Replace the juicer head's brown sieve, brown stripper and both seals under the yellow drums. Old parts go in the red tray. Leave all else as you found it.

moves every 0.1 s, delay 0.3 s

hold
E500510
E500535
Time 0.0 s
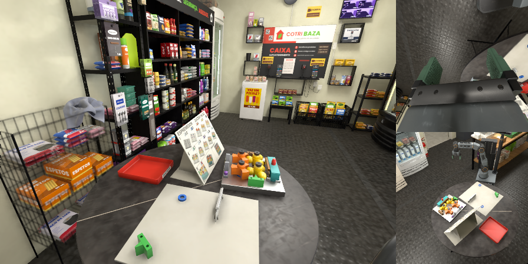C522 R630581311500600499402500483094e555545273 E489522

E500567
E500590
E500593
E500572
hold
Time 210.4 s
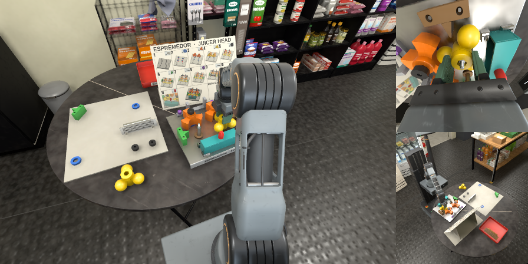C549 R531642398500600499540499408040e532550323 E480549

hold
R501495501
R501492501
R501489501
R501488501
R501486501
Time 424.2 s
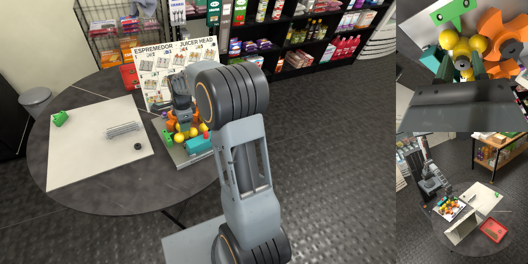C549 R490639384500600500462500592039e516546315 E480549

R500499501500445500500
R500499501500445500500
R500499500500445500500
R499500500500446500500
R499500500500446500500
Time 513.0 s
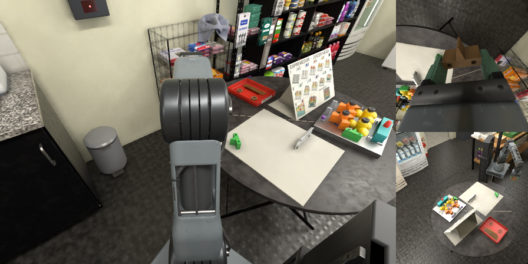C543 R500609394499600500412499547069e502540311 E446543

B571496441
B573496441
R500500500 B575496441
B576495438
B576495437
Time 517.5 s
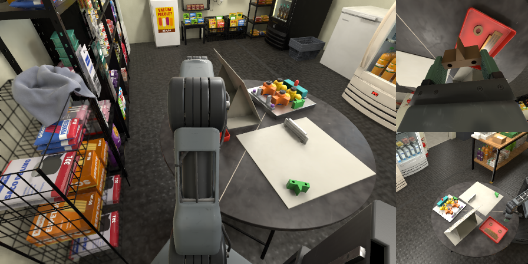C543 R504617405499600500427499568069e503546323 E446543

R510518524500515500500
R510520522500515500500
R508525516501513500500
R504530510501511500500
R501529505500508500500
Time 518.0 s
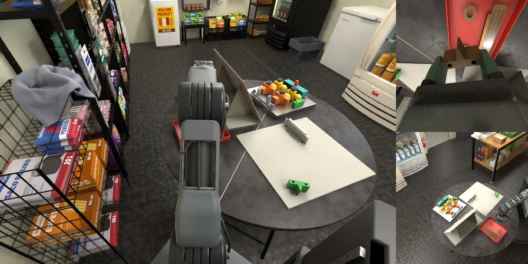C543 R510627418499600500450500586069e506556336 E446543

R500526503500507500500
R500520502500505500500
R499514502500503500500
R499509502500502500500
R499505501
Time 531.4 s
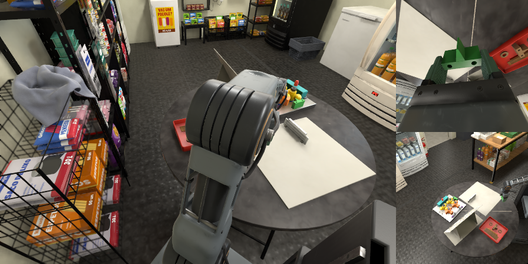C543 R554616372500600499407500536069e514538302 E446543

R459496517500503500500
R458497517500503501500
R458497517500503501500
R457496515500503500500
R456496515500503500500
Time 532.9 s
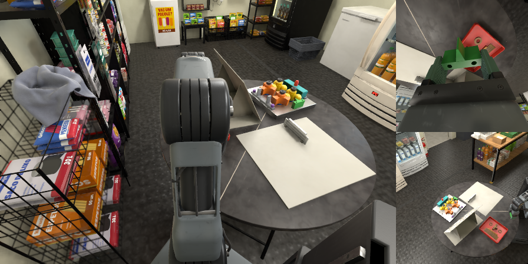C543 R500609392499600500412500548069e502540310 E446543

hold
B497500503
B493500507
B487500513
B481500518
B476499523
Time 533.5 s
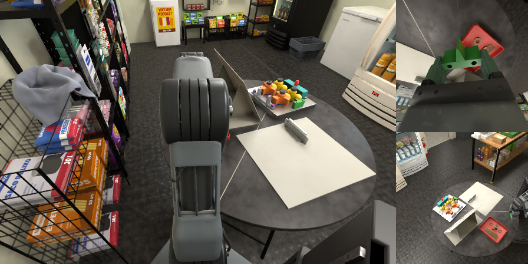C543 R500609393499600499412500548069e502540310 E446543

R500499500 B471499527
R499500500 B465499531
B460499534
B456498540
B452498544
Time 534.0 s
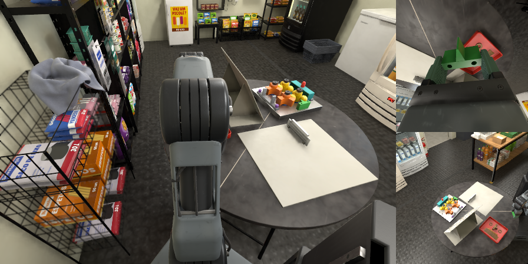C543 R500609393499600500412500547069e501540311 E446543

B447498547
B443497550
R500499500 B439497556
B436497558
B434496559
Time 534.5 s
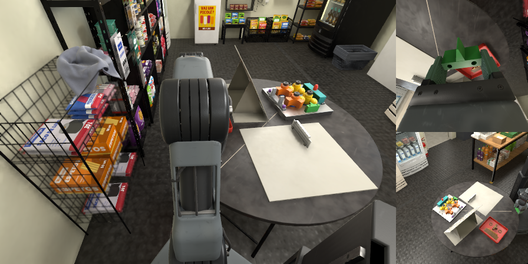C543 R500609393499600500412500547069e500540312 E446543

R500500500 B431496563
B429496564
B427495565
B425495568
B424495567
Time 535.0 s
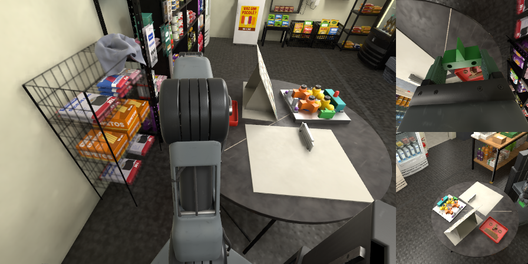C543 R500609393499600500412500547069e500540313 E446543

B424495567
B423495569
B423495568
B424495567
B426495567
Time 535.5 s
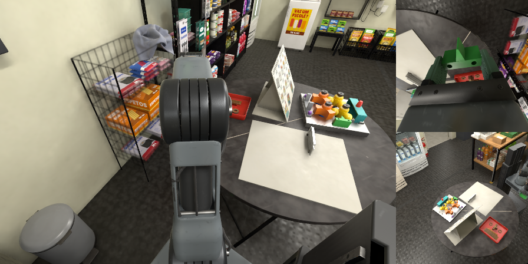C543 R500609393499600500412500547069e500540313 E446543

B427495565
B429495564
B431495562
B433496559
B436496555
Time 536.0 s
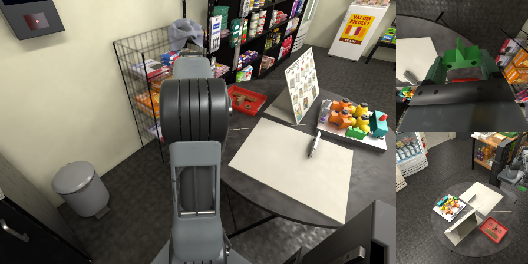C543 R500609393499600500412500547069e500540313 E446543

B440496553
B443496551
B447497546
B451497541
B456498537
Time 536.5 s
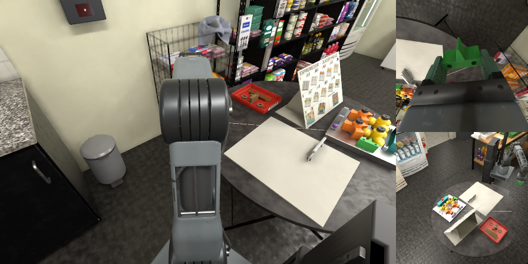C543 R500609393499600500412500547069e500540312 E446543

R500500500 B461498532
B465499527
B470499523
R501500500 B476499518
B482499514
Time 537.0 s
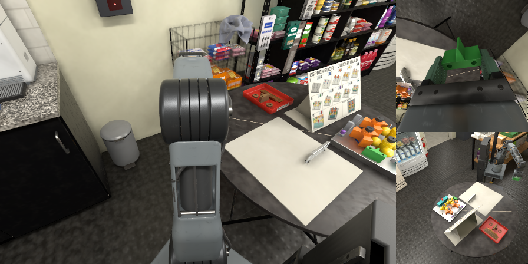C543 R500609393499600500412499547069e501540311 E446543

R500500501 B487499509
B492499506
hold
R500500500
hold
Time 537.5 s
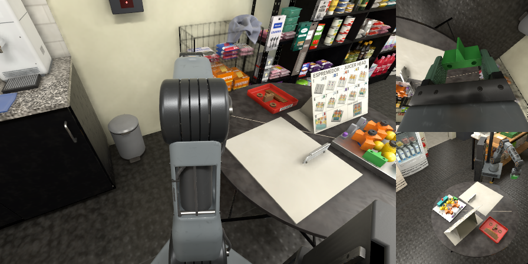C543 R500609393499600500412499547069e502540310 E446543

hold
B499500500
B497500502
B493500504
B487500508
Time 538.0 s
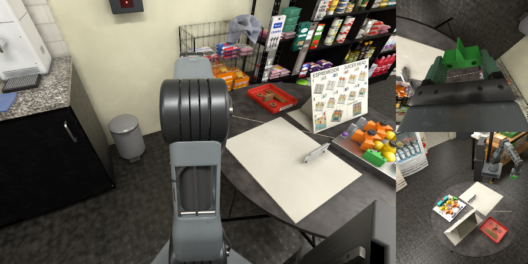C543 R500609393499600500412500547069e502540310 E446543

B482500510
B477500512
B472500514
B467500517
B463500520
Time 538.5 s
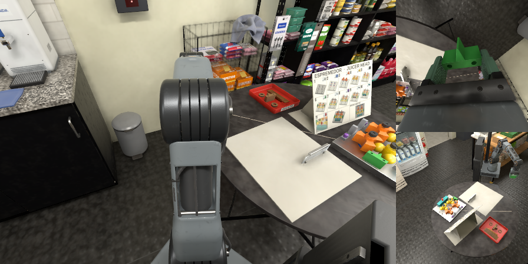C543 R500609393499600500412500547069e501540311 E446543

B459500524
B455499528
B450499532
R499500500 B446499534
B443499536
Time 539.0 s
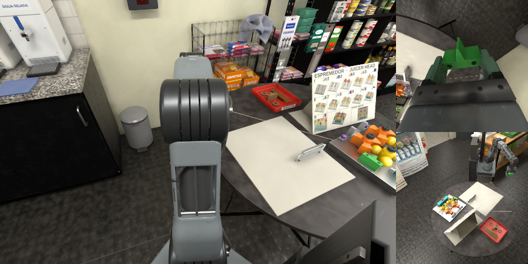C543 R500609393499600500412500548069e501540312 E446543

B440498540
B437498543
B434498544
B432498545
B429497548
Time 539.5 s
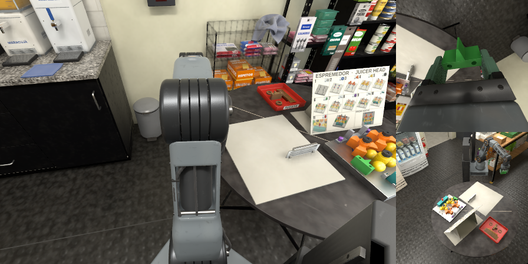C543 R500609393499600500412500547069e500540312 E446543

B427497550
B426497550
B425497550
B424496552
B423496552
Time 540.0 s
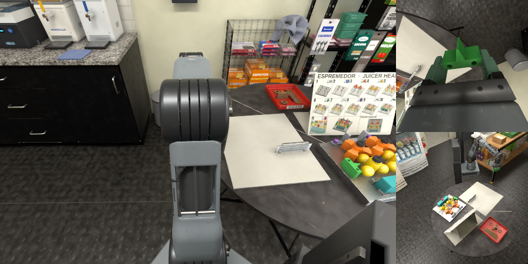C543 R500609393499600500412500547069e499540313 E446543

B423496551
B423496549
B423496550
B424496549
B425496549
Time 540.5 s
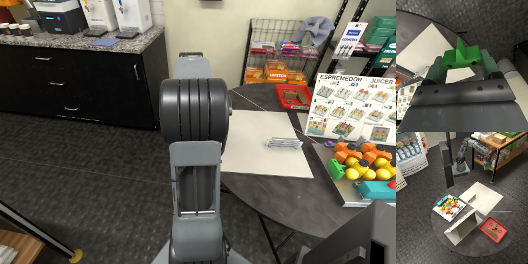C543 R500609393499600500412500547069e499540313 E446543

B427496548
B429497546
B431497545
B433497544
B436497543
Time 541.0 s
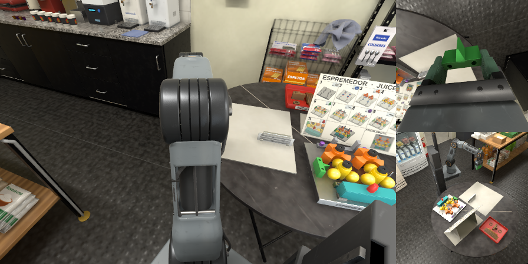C543 R500609393499600500412500547069e499540313 E446543

B439497539
B442498537
B445498534
B449498532
B453498531
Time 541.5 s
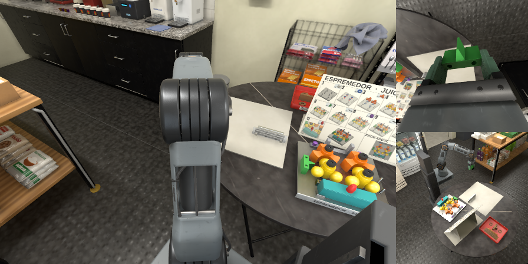C543 R500609393499600500412500547069e500540312 E446543

B457499527
B461499523
B466499520
R500500500 B471499518
B475499514
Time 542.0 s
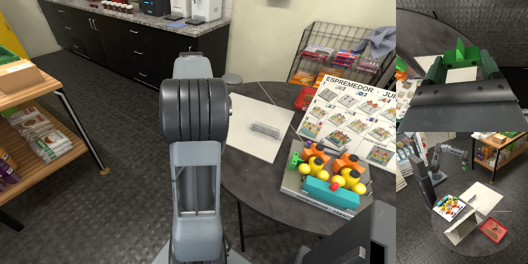C543 R500609393499600500412500547069e500540312 E446543

B480500510
B485500507
R500500501 B491500506
B495500505
hold
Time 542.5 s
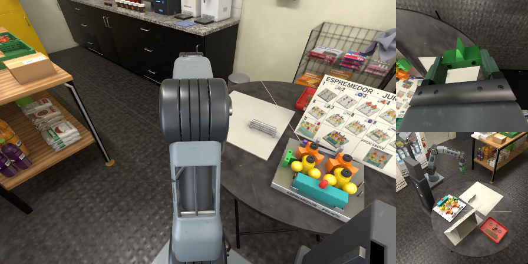C543 R500609393499600500412499547069e501540311 E445543

hold
hold
B500500499
B500500495
B500500489
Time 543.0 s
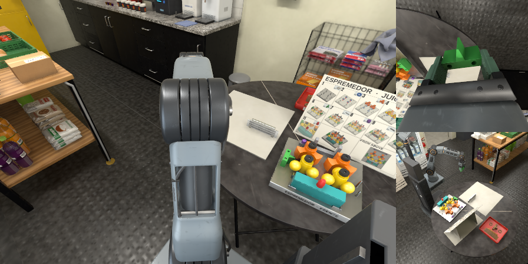C543 R500609393499600500412500547069e502540310 E446543

B500500483
B500500476
R501500500 B500500469
B500500462
B500500457
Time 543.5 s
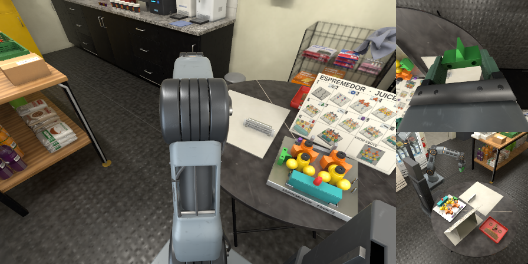C543 R500609393499600500412500547069e502540310 E446543

B500500451
B500500446
B500500440
B500500436
R501499500 B499500432
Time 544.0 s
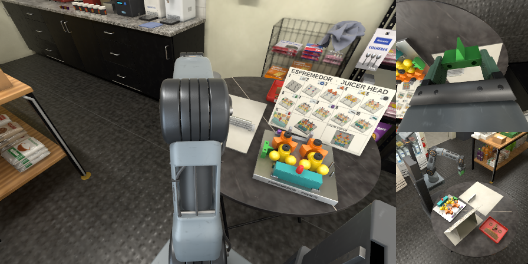C543 R500609393499600500412500548069e501540310 E446543

B499500428
B500500423
B500500420
B500500418
B500500416
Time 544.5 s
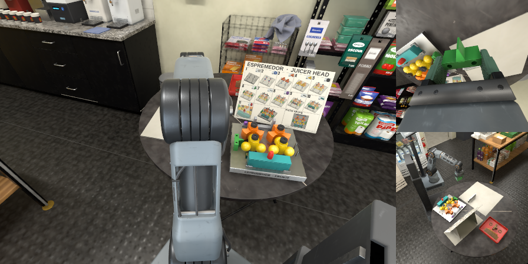C543 R500609393499600500412500547069e501540310 E446543

R500500500 B500500413
B499500412
B499500411
R500500500 B500500411
B500500412
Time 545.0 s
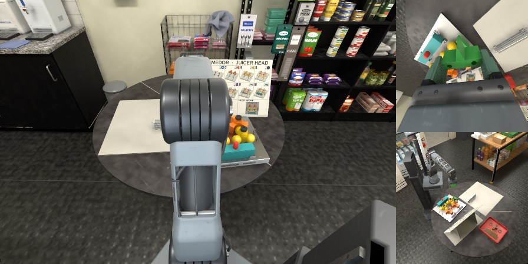C543 R501609393499600500412500547069e501540310 E446543

B500500413
B499500414
B500500416
B500500419
B500500422
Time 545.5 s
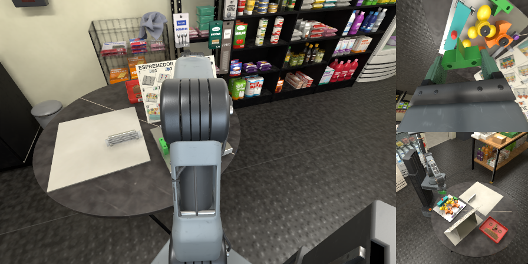C543 R501609393499600500412500547069e501540310 E446543

B499500425
B499500429
B500500433
B500500438
B500500444
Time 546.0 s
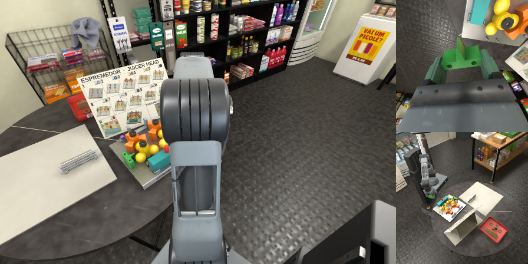C543 R501609393499600500412500547069e501540310 E446543

B500500449
R499500500 B500500455
B500499461
B500499467
B500499473
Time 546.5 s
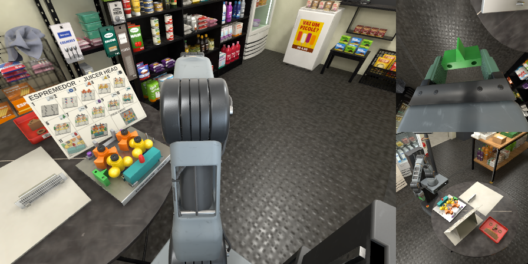C543 R501609393499600500412500547069e502540310 E446543

B500499479
B500499486
R499499500 B500499493
hold
hold
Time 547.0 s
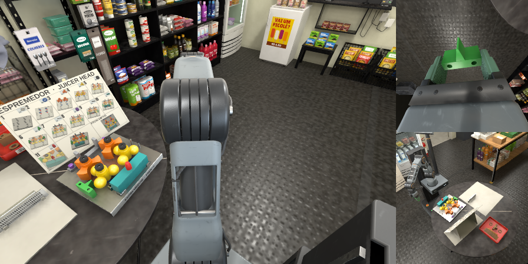C543 R500609393499600500412500547069e502540310 E446543

hold
B500500500 E504501
E522504
E552509
E584514
E605517
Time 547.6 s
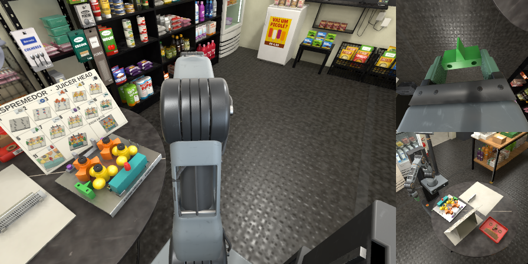C543 R501609393499600500412500548069e503540310 E446543

E607518
E589515
E556509
hold
hold
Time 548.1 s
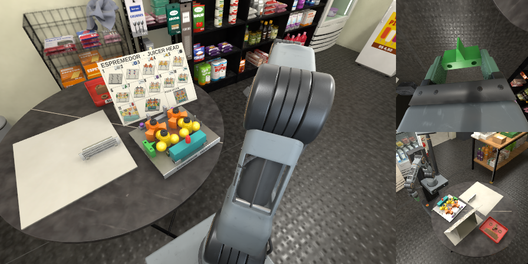C547 R572608378499600500442500582069e537539303 E472547

hold
hold
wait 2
R494501505
R487503511
R478506519
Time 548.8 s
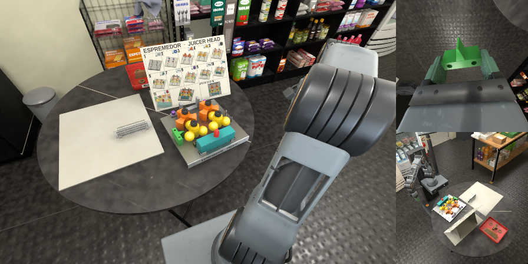C549 R592607367499600500454500589069e547538298 E480549

R472507524
R469508526
R469508526
R469507526
R469506527
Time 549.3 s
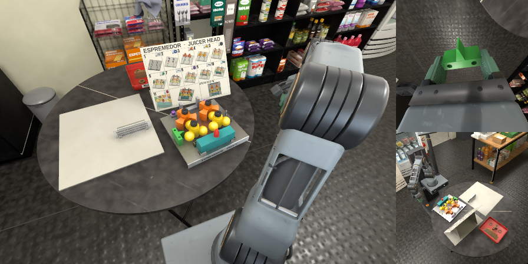C549 R584609375499600500454500589069e545539302 E480549

R470506528501499500500
R471507528
R470507529
R468507529
R468508529
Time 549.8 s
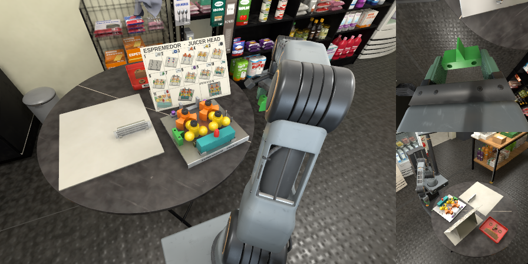C549 R567613389500600500454500589069e543543311 E480549

R469510528
R470515525
R471519521
R478521516
R487521512
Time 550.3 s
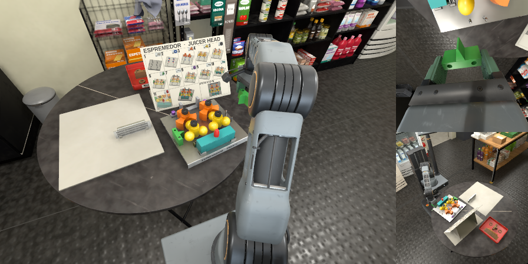C549 R551618404500600500453500589069e539550323 E480549

R495519506
R498515502
R500510499
R500507499
hold
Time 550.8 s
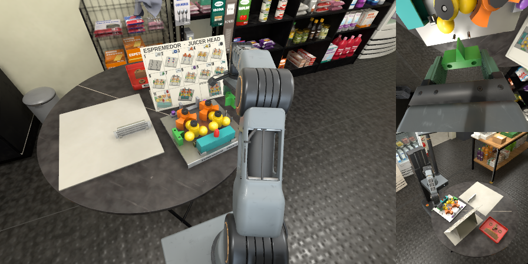C549 R541628412499600500454499589069e535556330 E480549

hold
hold
R501501499
R501504499
R500508499
R499510499
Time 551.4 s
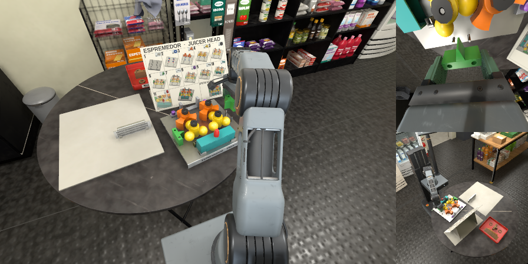C549 R541631412499600501453499589069e535557331 E480549

R499511499
R500510499
R501509500
R501508500
R500506500499500500500
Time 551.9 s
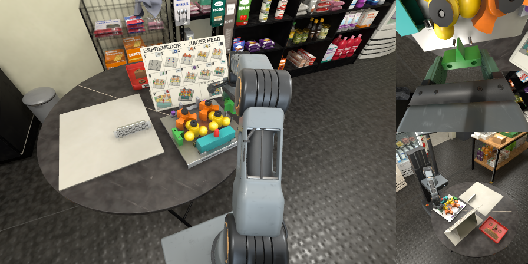C549 R541636412499600500453499589069e536557332 E480549

R499505500
hold
R500501500
R500500500
hold
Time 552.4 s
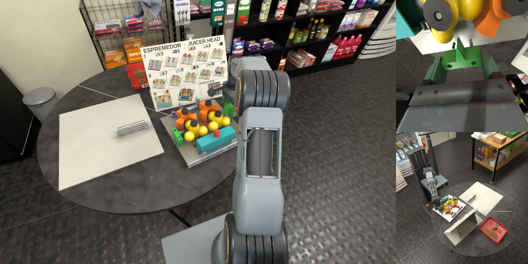C549 R541639412499600500453500589069e536559333 E480549

hold
R500501500
R500502500
R500502500
R500502500501500500500
hold
R500501500
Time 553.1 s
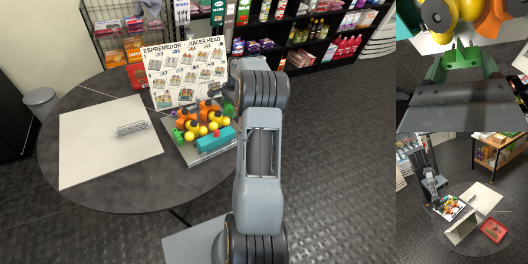C549 R541641412499600500453500588069e536559333 E480549

R500502501
R500503501
R500502500
R500501500
hold
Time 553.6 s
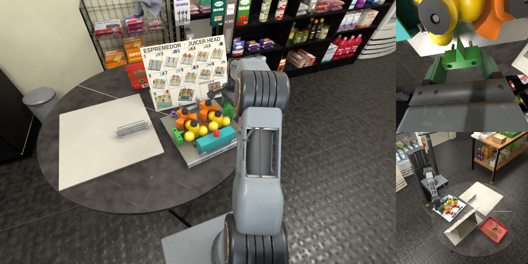C549 R541642412499600501453499588069e536559333 E480549

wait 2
R500501500
R500502500
R500502500
R500502500
R500502500
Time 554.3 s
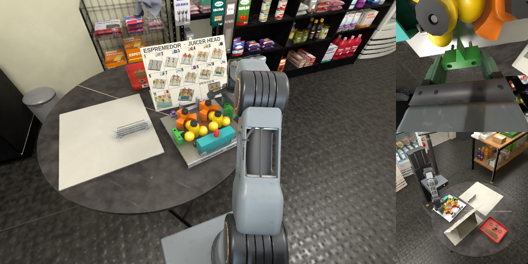C549 R541642412499600501453499588069e536560334 E480549

R500503500
hold
R500501500
hold
hold
